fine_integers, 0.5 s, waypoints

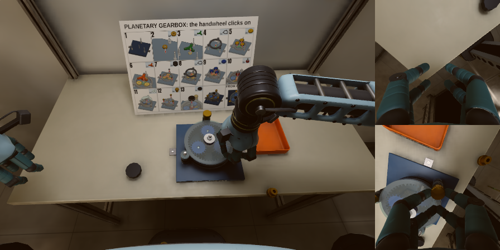R 341 -125 93, -1 0 -100, -93 -37 1, 19, tips 18 -16 130, 19 19 130, -19 3 128, -19 -6 128. L 290 370 134, 0 0 -100, -65 -76 0, 28, tips 19 22 131, 19 -23 131, -19 -22 131, -19 21 131. Base. Head -1 56. Camera 125 -1 537, 56 -1 -83, -2 -100 0
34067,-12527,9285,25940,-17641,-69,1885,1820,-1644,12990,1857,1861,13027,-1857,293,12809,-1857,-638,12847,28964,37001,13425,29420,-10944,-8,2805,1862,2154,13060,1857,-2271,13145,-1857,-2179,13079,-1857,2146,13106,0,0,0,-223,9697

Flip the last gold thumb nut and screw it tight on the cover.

34991,-12413,9342,20841,-23474,-5,423,1816,1131,11466,1857,-2328,10228,-1857,-3058,10004,-1857,2748,10133,28897,36949,13461,29433,-10948,-12,2907,1862,2231,13061,1857,-2277,13140,-1857,-2204,13086,-1857,2153,13101,4,11,-4,-217,9695
